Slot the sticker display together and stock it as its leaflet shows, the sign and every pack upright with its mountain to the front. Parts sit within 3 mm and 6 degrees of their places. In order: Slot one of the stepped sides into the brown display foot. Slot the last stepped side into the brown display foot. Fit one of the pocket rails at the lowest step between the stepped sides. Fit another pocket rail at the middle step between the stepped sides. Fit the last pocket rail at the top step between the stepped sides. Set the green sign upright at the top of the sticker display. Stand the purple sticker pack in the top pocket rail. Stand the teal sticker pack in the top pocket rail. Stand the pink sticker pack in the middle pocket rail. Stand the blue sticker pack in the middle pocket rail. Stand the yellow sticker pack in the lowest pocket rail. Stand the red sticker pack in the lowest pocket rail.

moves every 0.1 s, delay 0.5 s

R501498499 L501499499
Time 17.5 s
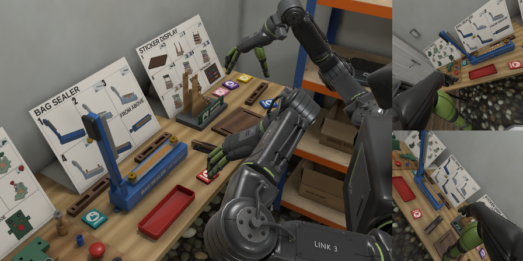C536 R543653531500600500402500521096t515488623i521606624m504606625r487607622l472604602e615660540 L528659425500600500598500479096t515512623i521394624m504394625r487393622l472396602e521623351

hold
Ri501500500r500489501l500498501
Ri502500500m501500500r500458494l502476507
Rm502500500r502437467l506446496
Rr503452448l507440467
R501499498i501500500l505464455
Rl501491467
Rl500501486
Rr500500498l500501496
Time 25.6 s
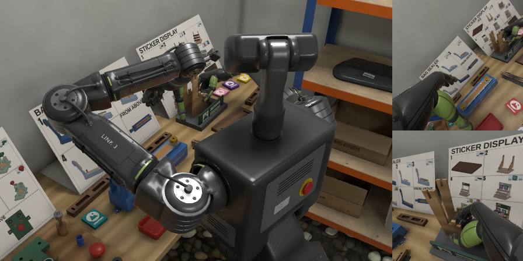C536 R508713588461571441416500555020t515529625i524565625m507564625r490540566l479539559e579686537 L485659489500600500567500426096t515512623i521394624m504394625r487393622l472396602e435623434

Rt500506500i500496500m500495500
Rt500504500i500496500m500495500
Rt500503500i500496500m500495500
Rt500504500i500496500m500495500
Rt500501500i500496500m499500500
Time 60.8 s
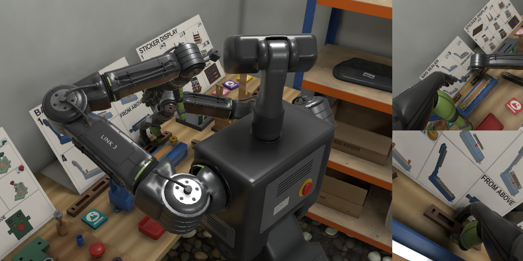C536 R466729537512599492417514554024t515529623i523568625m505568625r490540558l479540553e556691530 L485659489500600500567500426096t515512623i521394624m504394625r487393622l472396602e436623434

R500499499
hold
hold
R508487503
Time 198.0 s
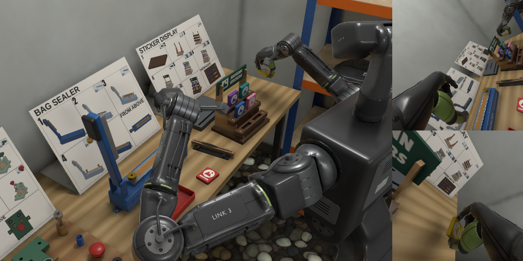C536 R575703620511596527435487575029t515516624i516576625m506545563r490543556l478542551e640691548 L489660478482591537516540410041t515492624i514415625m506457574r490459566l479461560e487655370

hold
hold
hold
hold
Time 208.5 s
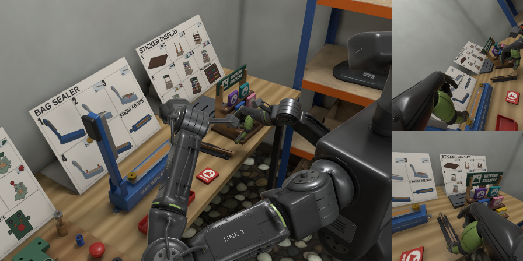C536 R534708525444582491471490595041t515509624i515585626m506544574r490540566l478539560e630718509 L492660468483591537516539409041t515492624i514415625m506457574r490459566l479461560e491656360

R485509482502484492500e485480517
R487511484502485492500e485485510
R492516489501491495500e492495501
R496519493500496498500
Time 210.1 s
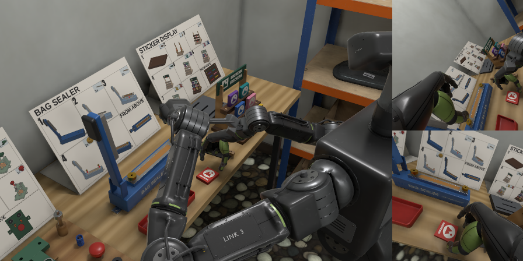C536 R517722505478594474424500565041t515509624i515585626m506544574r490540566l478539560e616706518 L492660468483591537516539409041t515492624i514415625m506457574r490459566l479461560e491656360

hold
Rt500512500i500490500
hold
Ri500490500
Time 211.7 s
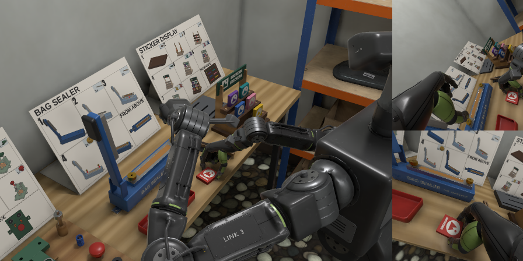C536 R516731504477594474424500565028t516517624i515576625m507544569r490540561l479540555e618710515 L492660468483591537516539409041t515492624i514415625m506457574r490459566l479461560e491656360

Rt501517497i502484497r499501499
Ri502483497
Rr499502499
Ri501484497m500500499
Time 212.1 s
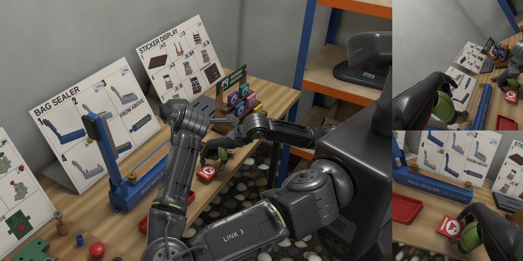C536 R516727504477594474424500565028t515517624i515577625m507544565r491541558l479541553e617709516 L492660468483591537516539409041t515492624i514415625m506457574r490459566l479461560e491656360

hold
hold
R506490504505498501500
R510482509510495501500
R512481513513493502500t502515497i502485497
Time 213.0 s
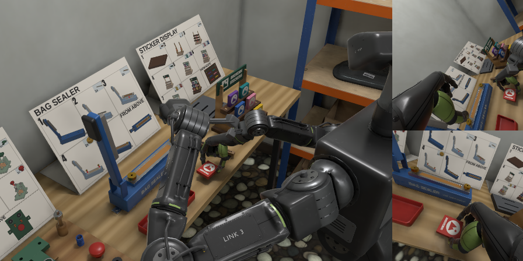C536 R517724505477594477423497564029t515517624i515576625m507545562r490543556l478542551e617708517 L492660468483591537516539409041t515492624i514415625m506457574r490459566l479461560e491656360

R514488516515490503500t501520496e521488517
R515489516514490503500
R515490516515490504500
R515491516515490504500t501518497
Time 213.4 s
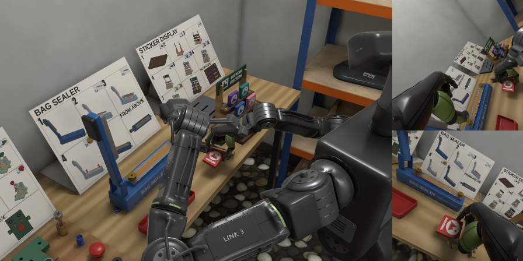C536 R522716511476597494416483552029t516517624i515576625m507545562r490543556l478542551e622703523 L493660468483591537516539409041t515492624i514415625m506457574r490459566l479461560e491656360

R515492516515490503500
R514492517515490503500
R515492517515490503500
R515493517515490503500t500517497i501483497
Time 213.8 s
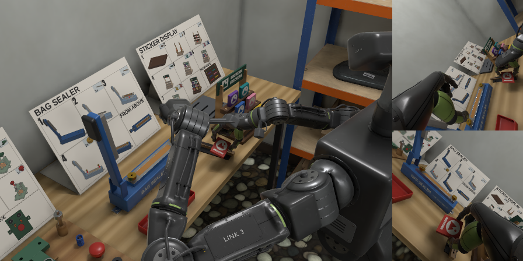C536 R527711519471595513411469533028t516517624i515577625m507545562r490543556l478542551e631699530 L492660468483591537516539409041t515492624i514415625m506457574r490459566l479461560e491656360

R514494517516490503500
R514494516516490503500
R515495515515490502500t501516497i502484497
R515495516515490502500t501515498i502485498
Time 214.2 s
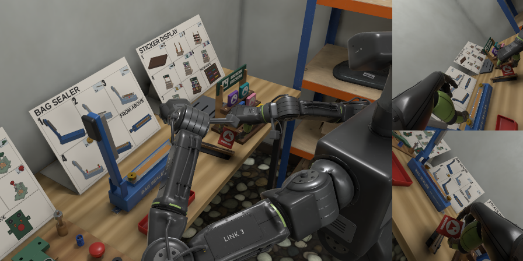C536 R533708527463588529409459510028t516517624i515576625m507545562r490543556l478542551e643694535 L493660468483591537516539409041t515492624i514415625m506457574r490459566l479461560e491656360

R514495517515490502500
R514496516516490501500
R514496515516490501500
R513498515515491500500t501514498i502486498
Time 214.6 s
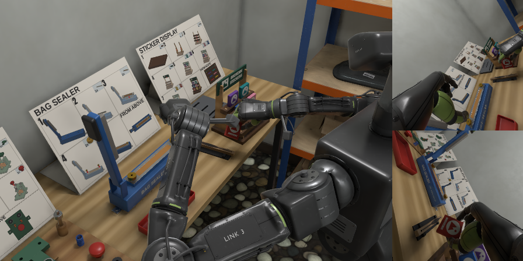C536 R538705535454578543412455486028t516517624i514576625m507545562r490543556l478542551e655689537 L493660468483591537516539409041t515492624i514415625m506457574r490459566l479461560e491656360

R512499515516491499500i502487498
R512500515516490499500t500513498
R512501514515490499500
R511503513515491498500
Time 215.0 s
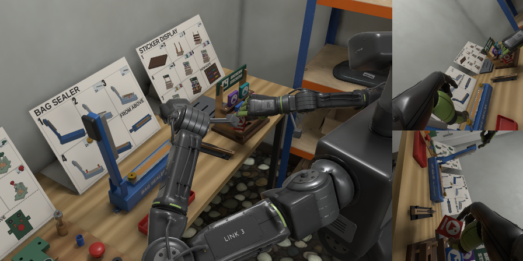C536 R544703542445565552416460463029t516517624i515576626m507545562r490543556l478542551e665681539 L493660468483591537516539409041t515492624i514415625m506457574r490459566l479461560e491656360

R510504512516491497500
R509506511515490496500
R508508510513491496500
R505514506509494497500
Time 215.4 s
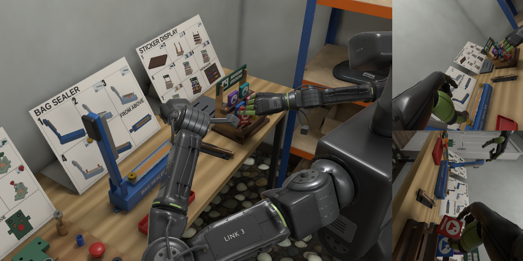C536 R549702549437552558423472442029t516517624i515577626m507545562r490543556l478542551e672673539 L493660468483591537516539409041t515492624i514415625m506457574r490459566l479461560e491656360

R502518502505497498500
R501512499
hold
R501499499t502514498
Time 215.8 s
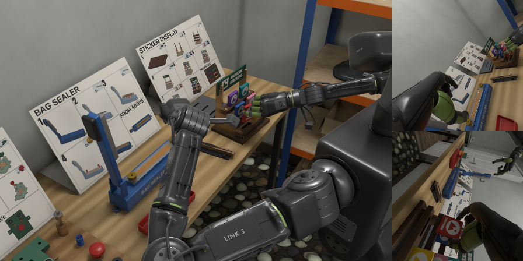C536 R553704555431541559432490427029t515517624i515577626m507545562r490543556l478542551e674664541 L493660468483591537516539409041t515492624i514415625m506457574r490459566l479461560e491656360

hold
hold
hold
hold
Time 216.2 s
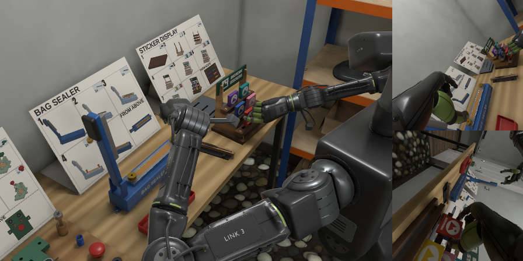C536 R554710557428538559436499423029t515517624i515576626m507545562r490543556l478542551e673663541 L493660468483591537516539409041t515492624i514415625m506457574r490459566l479461560e491656360

R500499499
hold
hold
hold
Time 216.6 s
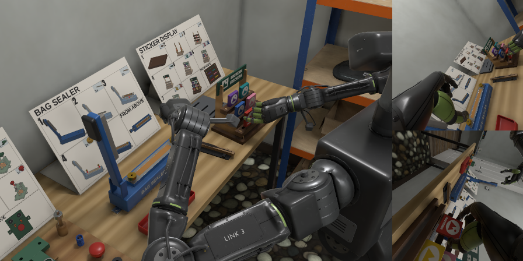C536 R554710557428538559436499423029t516517624i515577626m507545562r490543556l478542551e673664541 L493660468483591537516539409041t515492624i514415625m506457574r490459566l479461560e491656360

R499499500501499501500
R497501500502499501500
R497503500502499501500
R498503500502499501500
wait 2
R501499500
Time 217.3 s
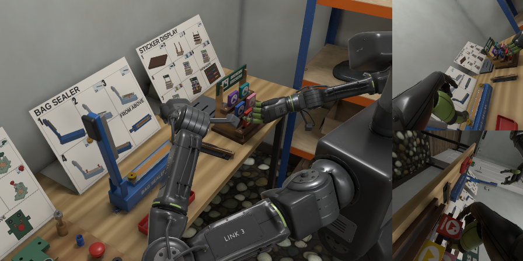C536 R553710557428537559437499422029t516517624i515577626m507545562r490543556l478542551e673664541 L493660468483591537516539409041t515492624i514415625m506457574r490459566l479461560e491656360

hold
hold
hold
R501500499
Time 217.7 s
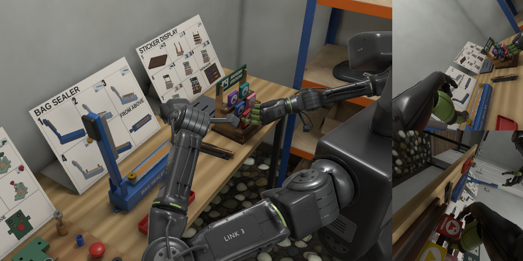C536 R552711557427535559438501422029t516517624i515577626m507545562r490543556l478542551e672666541 L493660468483591537516539409041t515492624i514415625m506457574r490459566l479461560e491656360

hold
hold
R501499500
hold
hold
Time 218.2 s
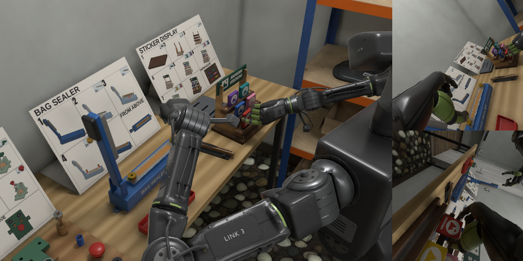C536 R552712557427535559438500422029t516517624i515577626m507545562r490543556l478542551e672666541 L493660468483591537516539409041t515492624i514415625m506457574r490459566l479461560e491656360

hold
R502499499
hold
R501499499500499500500t500514498
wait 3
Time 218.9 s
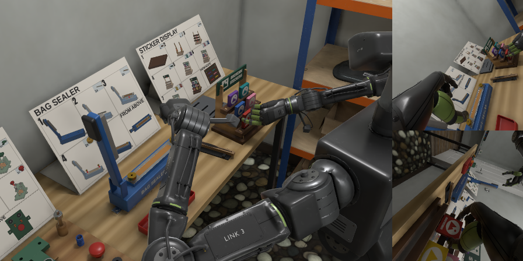C536 R552712557427535559438500422029t516517624i515577626m507545562r490543556l478542551e672667541 L493660468483591537516539409041t515492624i514415625m506457574r490459566l479461560e491656360

hold
R501500499500500499500
R502501499
R501502499
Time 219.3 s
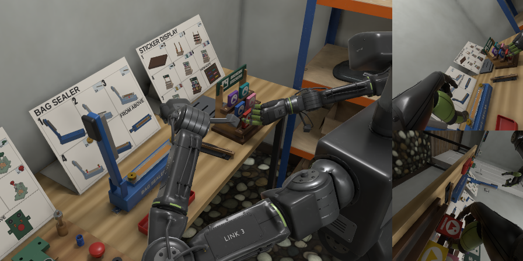C536 R553712557426535558438500421029t516517624i515577626m507545562r490543556l478542551e672666541 L493660468483591537516539409041t515492624i514415625m506457574r490459566l479461560e491656360

R501503499
R501502500
R501500500
hold
hold
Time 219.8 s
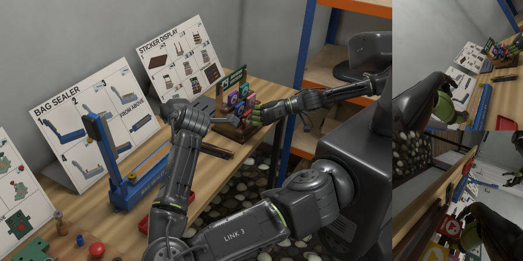C536 R553713557427536558438501421029t516517624i515577626m507545562r490543556l478542551e672666541 L493660468483591537516539409041t515492624i514415625m506457574r490459566l479461560e491656360

hold
R501504499500501500500
R501508499
R501506500
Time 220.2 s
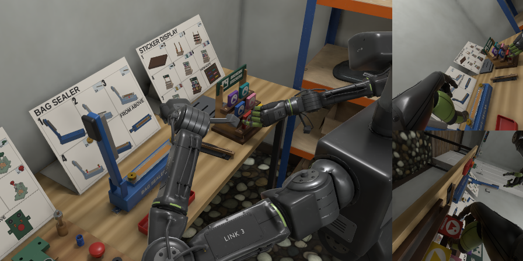C536 R553714557427536558438501421029t516517624i515577626m507545562r490543556l478542551e672667541 L493660468483591537516539409041t515492624i514415625m506457574r490459566l479461560e491656360

hold
hold
Rt501510499i501490499
Rt500503500i500497500
Rt500499500i500501500
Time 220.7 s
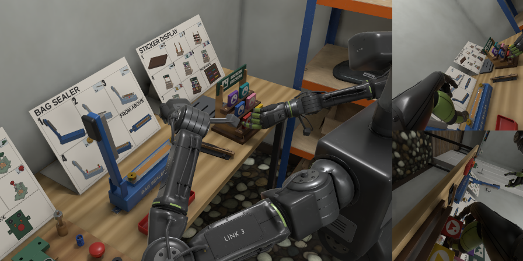C536 R553716557427536559438501422029t516517624i515577626m507545562r490543556l478542551e672669541 L493660468483591537516539409041t515492624i514415625m506457574r490459566l479461560e491656360

Rt500497500i500503500
Rt501495500i501505500
Rt500492500i500508500m500499505r500498504l501498502
Rt500495500i500505500m500498507r500499504l501498506
R500498499m500499509r500498506l500499504
R501496498r500500504l500499502
R508488493m500500504r500501503l500500502
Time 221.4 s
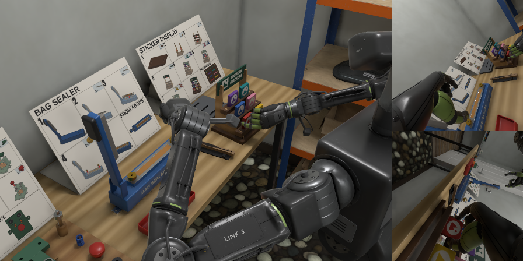C536 R553716557427536559438501422032t515515625i515579626m507545562r490543556l478542551e672669541 L493660468483591537516539409041t515492624i514415625m506457574r490459566l479461560e491656360

R516477487r500500502
R522468480r500500502l500500502
R525465476l500500502
R525464476m500501501r500499501
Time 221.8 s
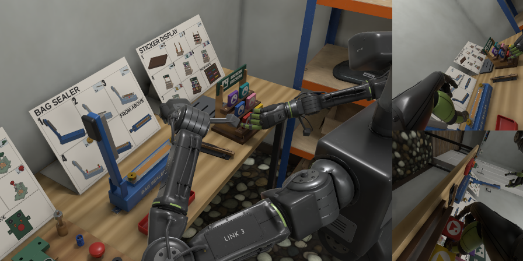C536 R553716557427536559438501422040t515509625i515585626m507543570r490541561l479540556e672669541 L493660468483591537516539409041t515492624i514415625m506457574r490459566l479461560e491656360

R522466477r500499501
R519471481
R515478486r500500501
R510486491
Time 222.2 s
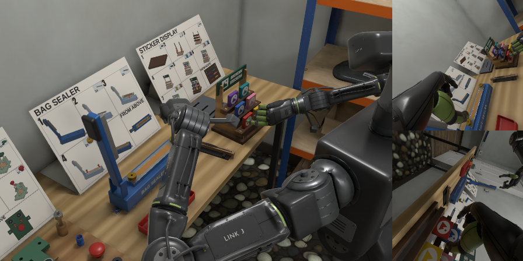C536 R558708552427536559438501422041t515508625i515585626m507543573r490541564l478539558e679663539 L493660468483591537516539409041t515492624i514415625m506457574r490459566l479461560e491656360

R504493496
hold
hold
R500499500
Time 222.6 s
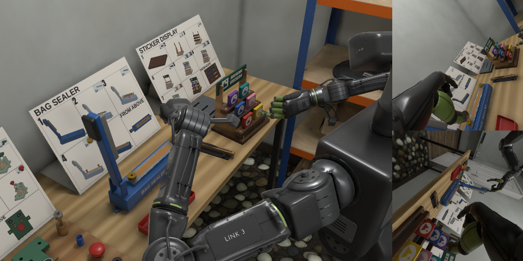C536 R568694542427536559438501422041t515508625i515585626m507544574r490540566l478539559e690652533 L493660468483591537516539409041t515492624i514415625m506457574r490459566l479461560e491656360

hold
hold
hold
hold
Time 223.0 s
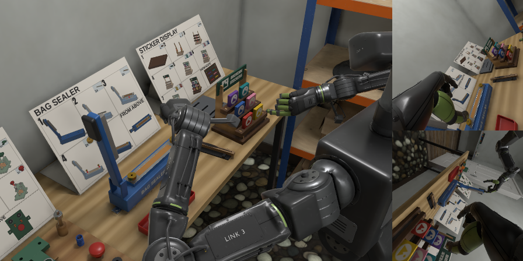C536 R571690540427536559438501422041t515508625i515585626m507544574r490540566l478539559e692649531 L493660468482591537516539409041t515492624i514415625m506457574r490459566l479461560e491656360

hold
hold
hold
hold
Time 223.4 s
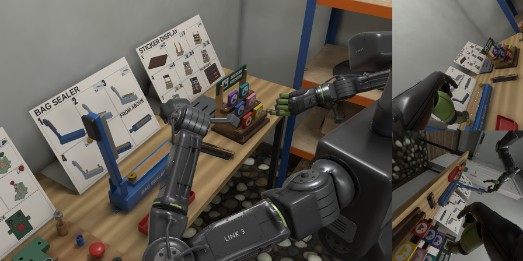C536 R571690540427536559438501422041t515508625i515585626m507544574r490540566l478539559e692649531 L493660468482591537516539409041t515492624i514415625m506457574r490459566l479461560e491656360

hold
hold
hold
hold
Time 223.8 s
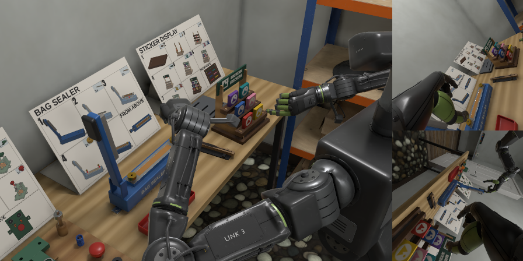C536 R571690540427536559438501422041t515508625i515585626m507544574r490540566l478539559e692649531 L493660468482591537516539409041t515492624i514415625m506457574r490459566l479461560e491656360

done
